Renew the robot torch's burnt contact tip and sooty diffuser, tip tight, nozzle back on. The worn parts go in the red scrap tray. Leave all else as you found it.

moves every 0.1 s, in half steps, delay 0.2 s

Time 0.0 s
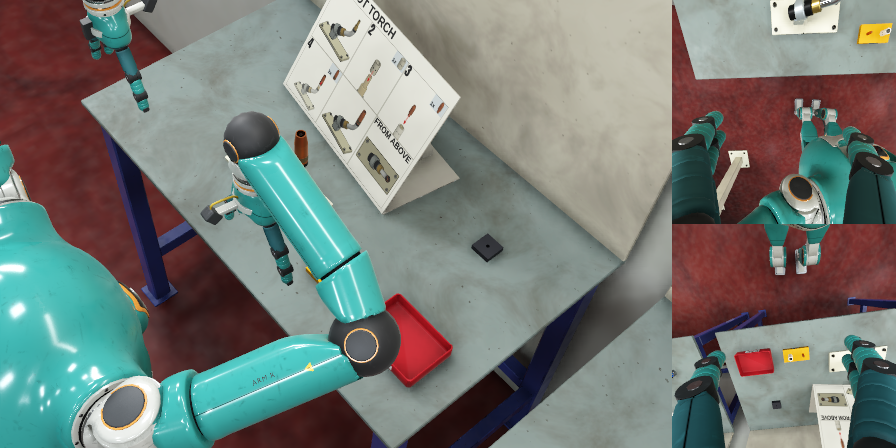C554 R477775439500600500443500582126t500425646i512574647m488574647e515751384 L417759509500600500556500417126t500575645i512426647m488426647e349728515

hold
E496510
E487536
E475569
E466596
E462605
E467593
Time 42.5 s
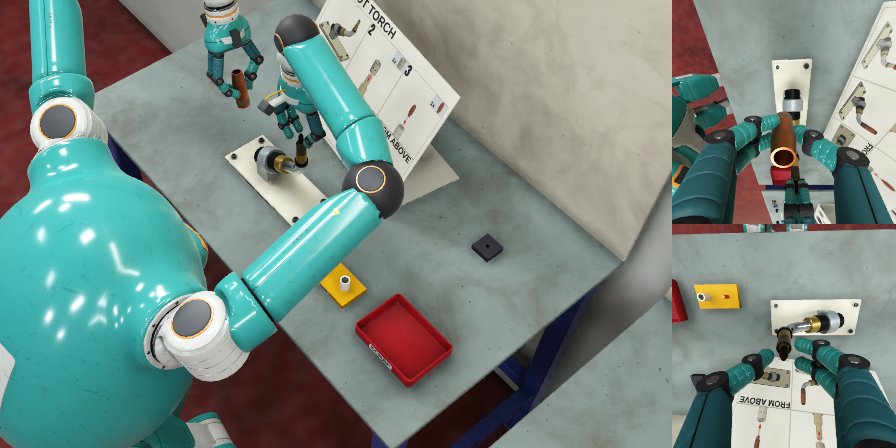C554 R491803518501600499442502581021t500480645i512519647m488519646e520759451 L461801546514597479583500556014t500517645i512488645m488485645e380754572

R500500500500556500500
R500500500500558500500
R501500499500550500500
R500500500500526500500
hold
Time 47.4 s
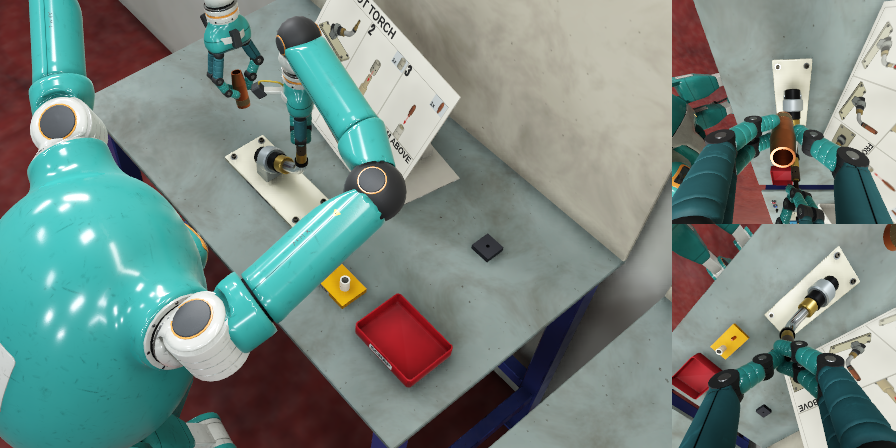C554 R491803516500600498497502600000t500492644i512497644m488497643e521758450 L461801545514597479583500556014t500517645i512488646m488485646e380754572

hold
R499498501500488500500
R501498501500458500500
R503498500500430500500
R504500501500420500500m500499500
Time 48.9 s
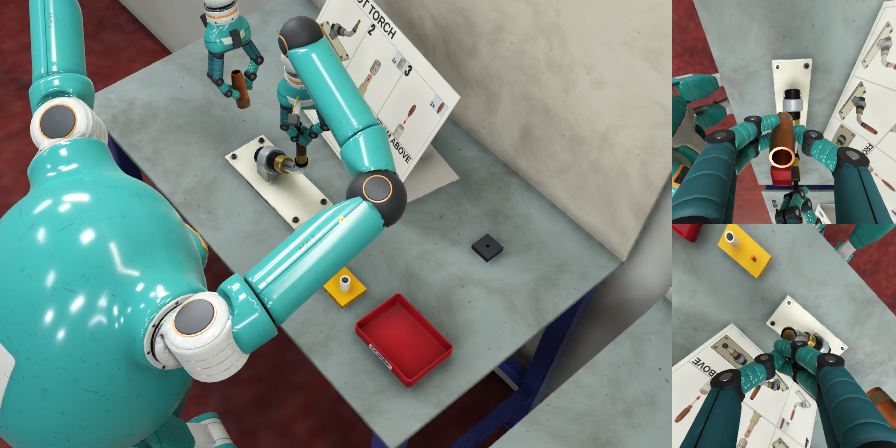C554 R492803517502600500400502499000t500494643i512497644m488497643e521765452 L461801545514597479583500556014t500517645i512487646m488484646e380754572

R499500504500418500500
R500500500500510500500
hold
hold
hold
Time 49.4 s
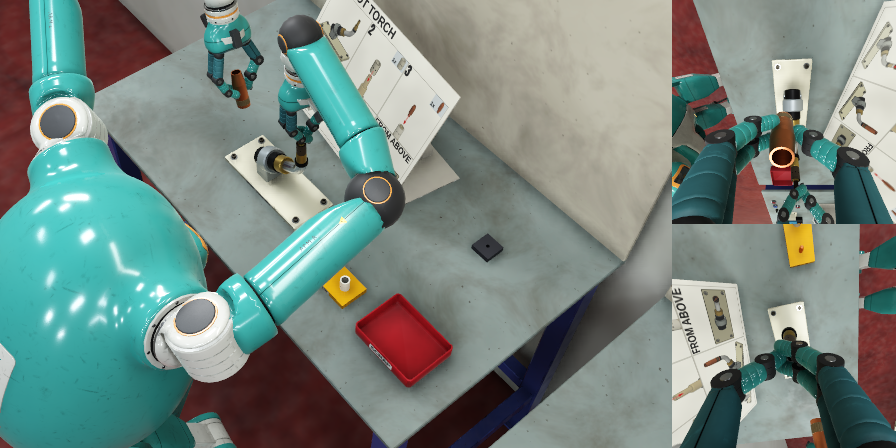C554 R492803517502600500406502465000t500495643i512497644m488497643e521766452 L461801545514597479583500556014t500517645i512487646m488484646e380754572

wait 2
Rt500503498i500500499m500503501
Rt500494501i500511502m500513503
Rt500487502i500519502m500520503
Rt500486502i500520502m500519503
Ri500517501m500517502
Ri500512501m500511501
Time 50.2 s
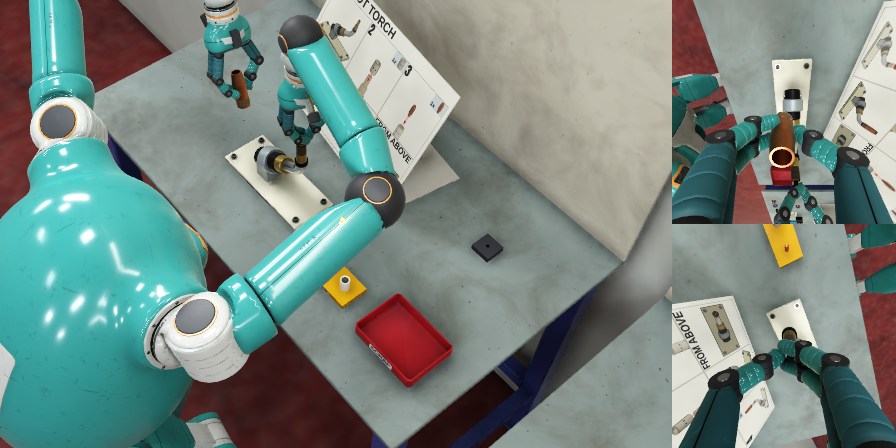C554 R492803517502600500406502467004t500487645i512508645m488509645e521766452 L461801545514597479583500556014t500517645i512487646m488484646e380754572

Ri500504500m500503500
Ri500500501m500499500
Ri500498500m500497500
hold
hold
Lm500527487
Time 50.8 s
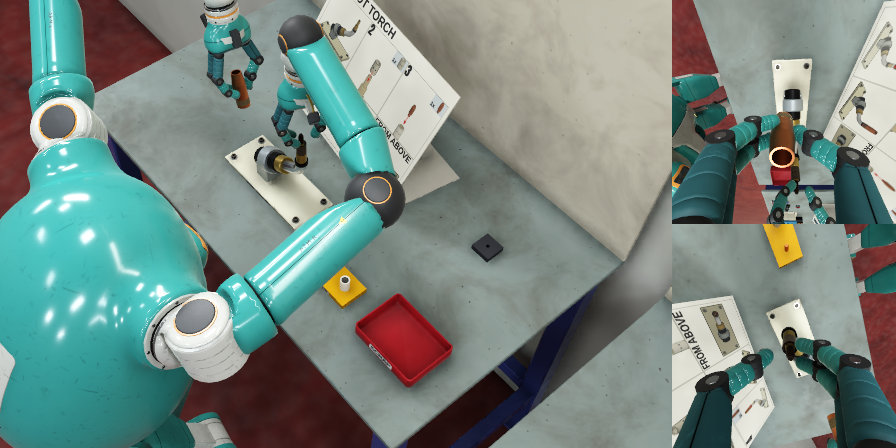C554 R492803517502600500406502466022t500480645i512520646m488519647e521766452 L461801545514597479583500556014t500517645i512487646m488484646e380754572

hold
hold
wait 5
R500500500500512500500
R497500500500536500500
R496500499500556500500
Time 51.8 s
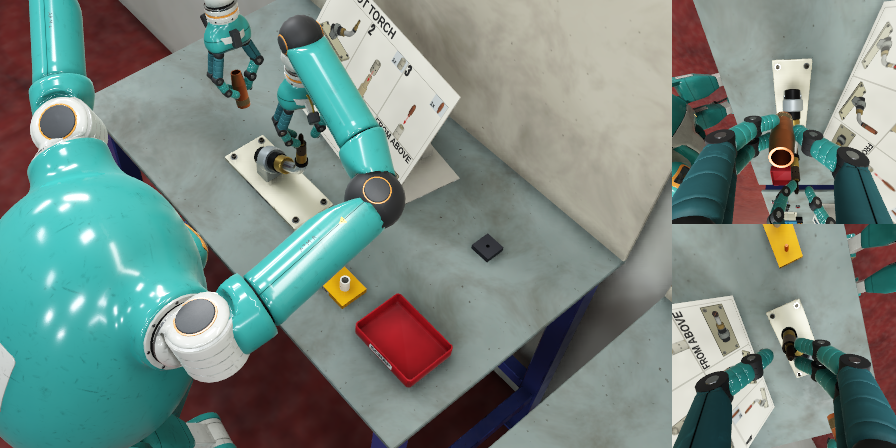C554 R492803517502600500406502467022t500480645i512519646m488519647e521766452 L461801545514597479583500556014t500516645i512487646m488484646e380754572

R496500499500562500500
R496500499500562500500
R497500500500562500500
R497500500500562500500
R497500500500562500500
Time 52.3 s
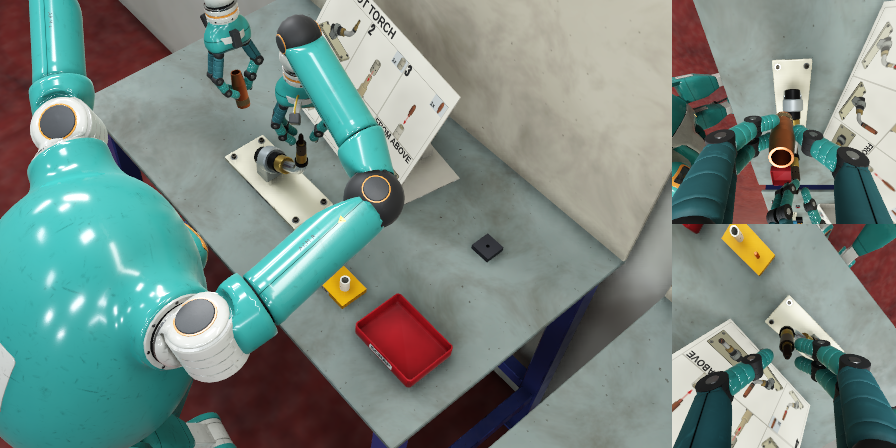C554 R491803517502600499402502518022t500480645i512519646m488519647e520766453 L461801545514597479583500556014t500516645i512487646m488484646e380754572

R497500500500562500500
R499500499500552500500
R500500500500528500500
hold
R500500500
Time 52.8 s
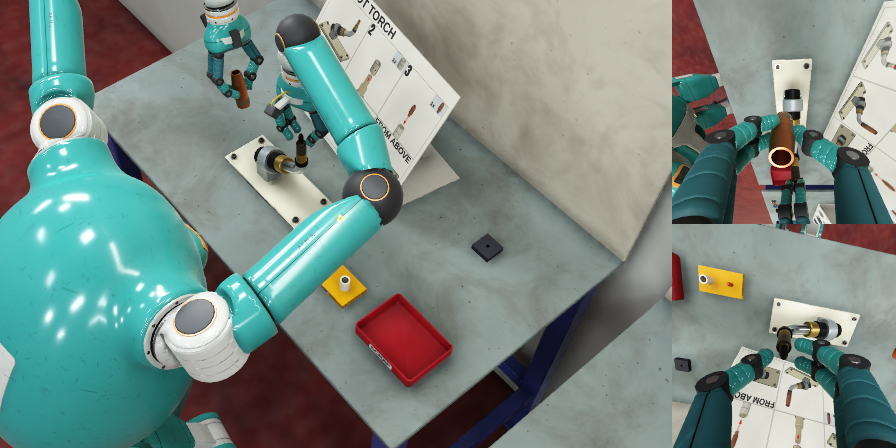C554 R491803518501600498424502564022t500480645i512519646m488519647e520766453 L461801545514597479583500556014t500516645i512487646m488484646e380754572

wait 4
Rt500505500i500495500m500495500
hold
Rt500505500m500495500
Rt500505500i500495500m500495500
Rt500505500i500495500m500495500
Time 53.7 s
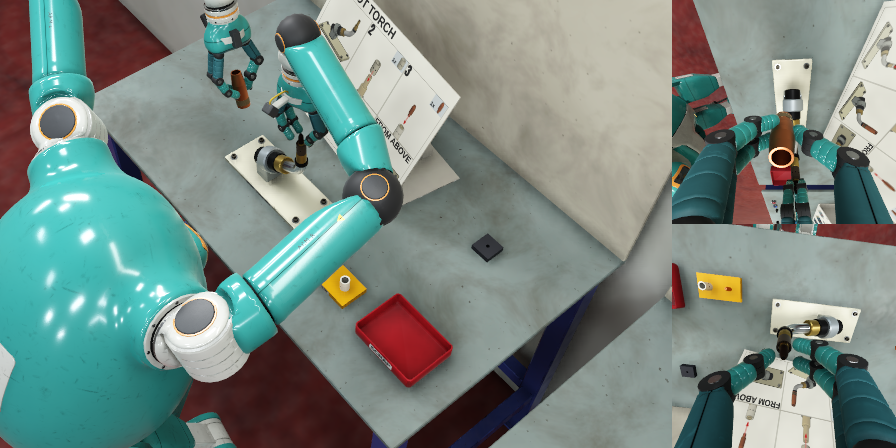C554 R491803518501600498424502565014t500484645i512516646m488515647e520766453 L461801545514597479583500556014t500516645i512487646m488484646e380754572

Rt500505500i500495500m500495500
Rt500501500i500495500m500495500
Rt500499500i500495500m500495500
Ri500495500m500495500
R499500499t500503499i500499499m500499499
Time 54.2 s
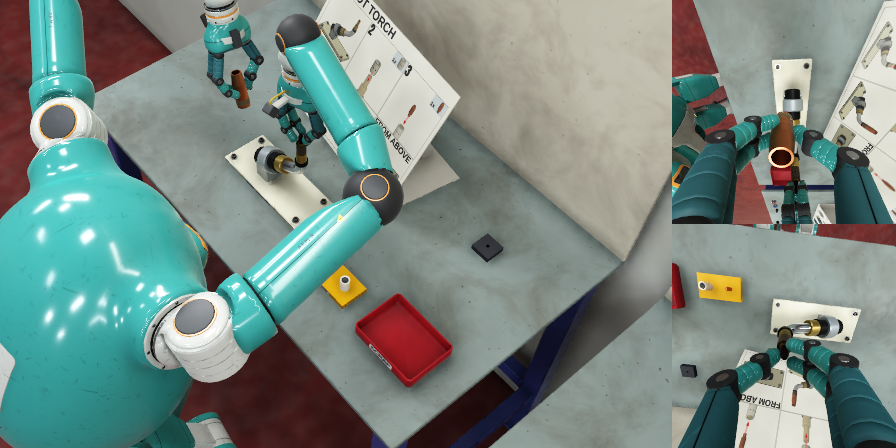C554 R491803518501600498424502565004t500488646i512509647m488509647e520766453 L461801545514597479583500556014t500516645i512487646m488484646e380754572

Rt500507497i500497498m500497498
Rt500508497
hold
R499498501t500506498i500497499m500498499
Rt500507497i500496498m500498499
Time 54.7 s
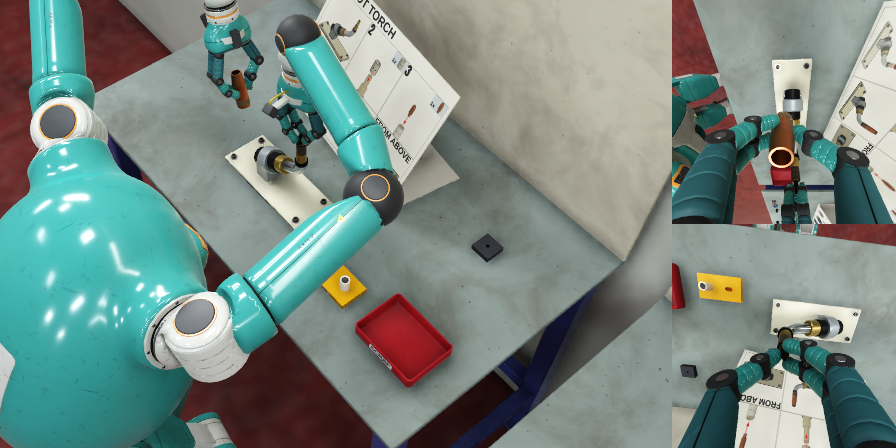C554 R491803517501600498424502565000t500490645i512507646m488504645e520766453 L462801545514597479583500556014t500516645i512487646m488484646e380754572

R499498501t500508497i500495498m500497499
Rt500510496i500494498m500497499
Rt500511495i500494497m500496498
R500498500t500511494i500493497m500496498
hold
R499498501t500511495i500493497
hold
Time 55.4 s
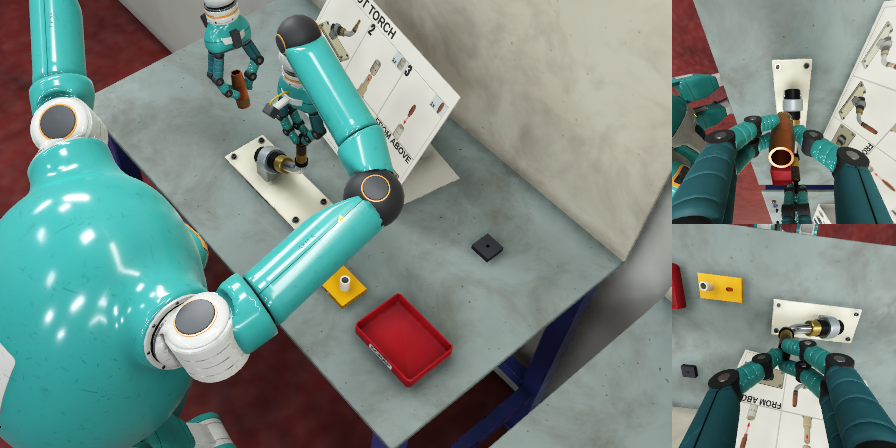C554 R491803517501600498424502565000t500491644i512505645m488500643e521766453 L461801545514597479583500556014t500516645i512487646m488484646e380754572

R499498501
hold
R499498501i500495498
Rm500497499
R499498501t500510495
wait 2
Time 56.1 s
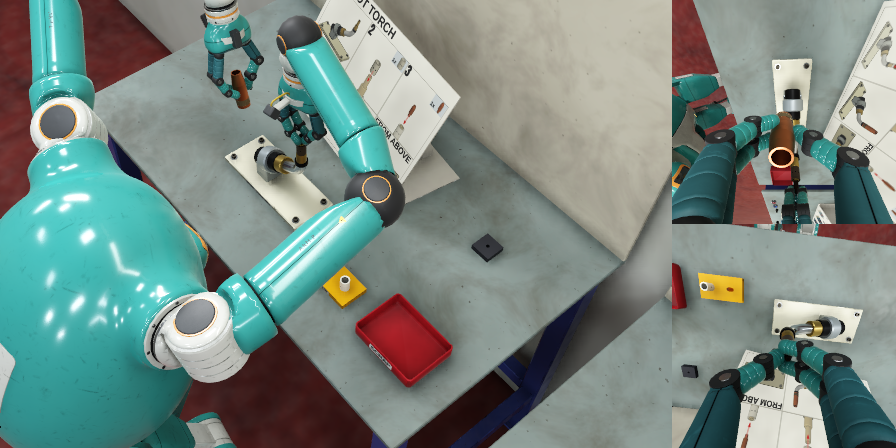C554 R491803517501600498424502565000t500493644i512501644m488500643e521766452 L461801545514597479583500556014t500516645i512487646m488484646e380754572

R500498500
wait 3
R499496501501496501500i500497499
R499496501501486501500
R500498500501480499500
R500498500501478499500t500510496
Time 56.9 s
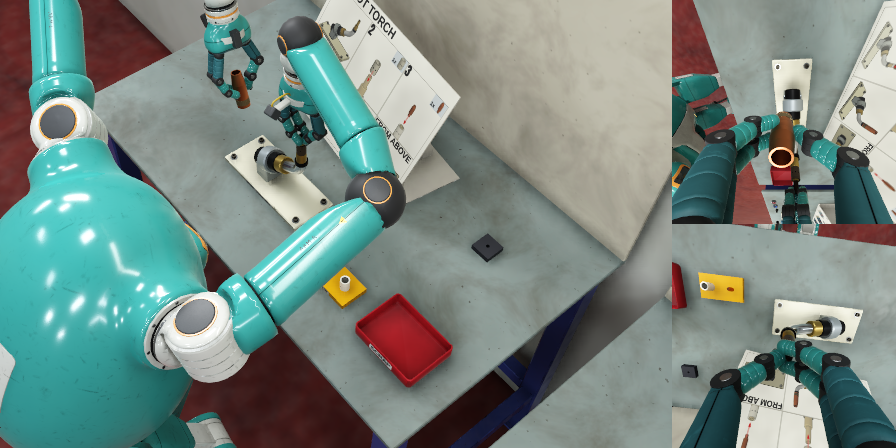C554 R492803516501600499423502563000t500494644i512501644m488500644e521766452 L461801545514597479583500556014t500516645i512487646m488484646e380754572

R499498501500478500500
R500498500499478501500i500497499m500496499
R500498500500478500500
R499498501500478500500i500497499m500496499
R499500501500478500500t500509496i500497499
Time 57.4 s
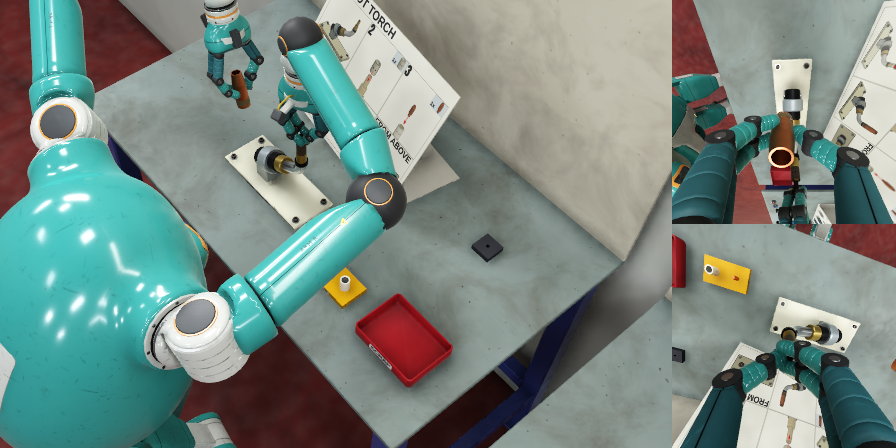C554 R492803516501600499412502547000t500496644i512500644m488499644e522767452 L462801545514597479583500556014t500516645i512487646m488484646e380754572

R500500500500478500500m500496498
R500500500500478500500i500497498
R499500501500476500500i500496498m500495498
R499500501500476500500t500509495
R500500500500478500500
